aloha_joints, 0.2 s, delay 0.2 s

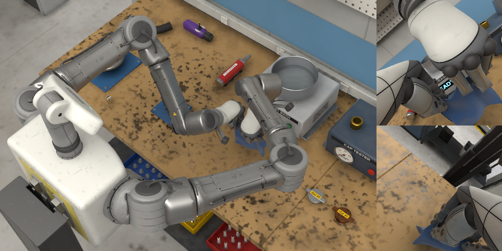R joints 71 43 -72 92 99 -91 -118, 632 -164 1048, 31 4 -95, -95 3 -31, 1, tips 16 37 134, 24 54 136, 7 55 136, -12 53 132. L joints 96 18 -122 106 26 -74 138, 635 -75 1048, 31 1 -95, -95 3 -31, 0, tips 17 -39 135, 25 -53 135, 7 -54 136, -11 -51 131. Torso joints 898. Camera -255 -811 2597, 40 45 -80, 68 -73 -7
[1.679, 0.322, -2.124, 1.848, 0.462, -1.298, 2.408, 0.00, 0.017, -0.039, 0.135, 0.025, -0.053, 0.135, 0.007, -0.054, 0.136, -0.011, -0.051, 0.131, 1.235, 0.755, -1.260, 1.606, 1.723, -1.582, -2.064, 0.01, 0.016, 0.037, 0.134, 0.024, 0.054, 0.136, 0.007, 0.055, 0.136, -0.012, 0.053, 0.132, 0.898]

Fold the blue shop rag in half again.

[1.607, 0.270, -2.151, 1.879, 0.342, -1.481, 2.465, 0.00, 0.019, -0.059, 0.128, 0.023, -0.043, 0.132, 0.006, -0.049, 0.133, -0.011, -0.052, 0.131, 1.171, 0.832, -1.279, 1.814, 1.591, -1.471, -1.959, 0.00, 0.018, 0.055, 0.128, 0.022, 0.044, 0.132, 0.006, 0.049, 0.133, -0.011, 0.052, 0.131, 0.889]
